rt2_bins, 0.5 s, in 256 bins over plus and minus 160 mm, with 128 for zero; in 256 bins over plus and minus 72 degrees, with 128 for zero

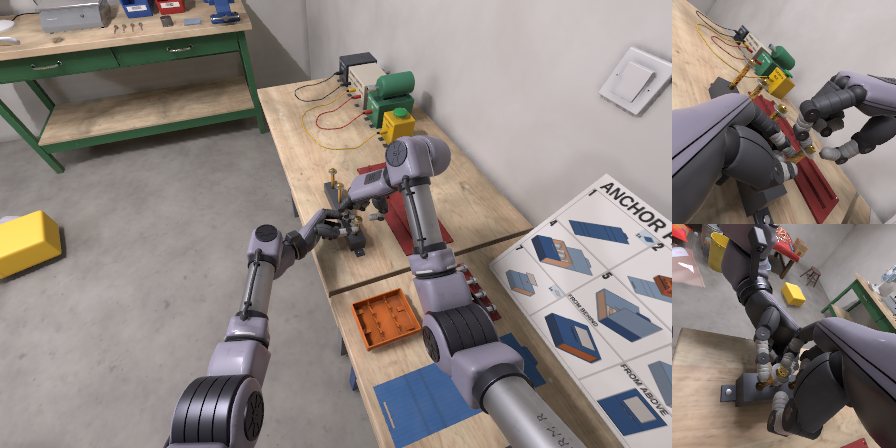R 661 -205 896, 0 1 -100, 48 88 1, 16, tips 15 26 109, 23 69 109, 5 43 74, -11 40 66, -27 38 60. L 662 -184 871, -24 -96 -16, -97 25 0, 4, tips 15 -37 125, 21 -56 126, 5 -56 125, -12 -42 56, -28 -40 51. Base. Head -16 52. Camera 233 -20 1457, 60 -17 -78, -27 -96 0

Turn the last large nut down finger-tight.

0 124 117 127 127 128 128 245 128 128 128 128 125 128 128 128 128 128 128 128 128 128 128 128 128 128 128 128 128 255 128 128 128 128 128 128 128 128 128 128 127 128 128 127 128 128 128 128 128 128
